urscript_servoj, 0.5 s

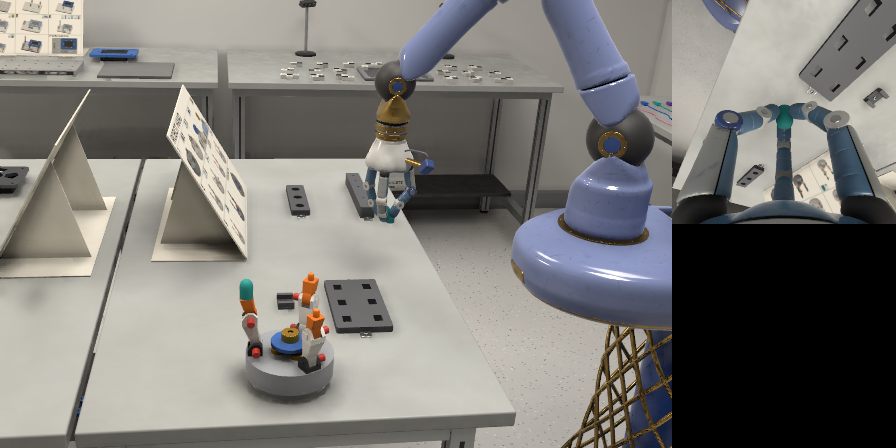R joints 40 25 24 118 -16 40 -12, 435 -134 964, 0 -1 -100, 99 11 0, 14, tips 0 -14 146, 13 8 146, -13 7 146. Torso joints 591. Base. Camera 750 1237 1526, -15 -91 -39, -99 14 4
servoj([0.6920, 0.4426, 0.4175, 2.0567, -0.2870, 0.6953, -0.2015])
rq_move(231)
set_thumb([0.000, -0.014, 0.146])
set_index([0.013, 0.008, 0.146])
set_middle([-0.013, 0.007, 0.146])
set_torso([0.591])
set_base([0.000, 0.000, 0.0000])

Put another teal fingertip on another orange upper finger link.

servoj([0.4342, 0.4480, 0.5119, 1.8882, -0.2802, 0.8761, 0.0651])
rq_move(254)
set_thumb([0.000, 0.000, 0.138])
set_index([-0.005, -0.003, 0.134])
set_middle([0.006, -0.002, 0.134])
set_base([0.000, 0.000, 0.0001])
